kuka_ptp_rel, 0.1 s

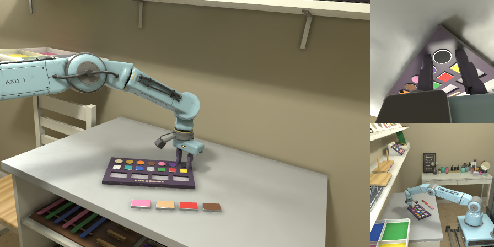R joints 29 76 -13 40 -8 76 -48, 654 -391 26, 0 0 -100, -20 -98 0, 33. Torso joints 530. Camera -145 -758 478, 86 39 -34, 45 -89 10

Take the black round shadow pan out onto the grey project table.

GRIP(0.0)
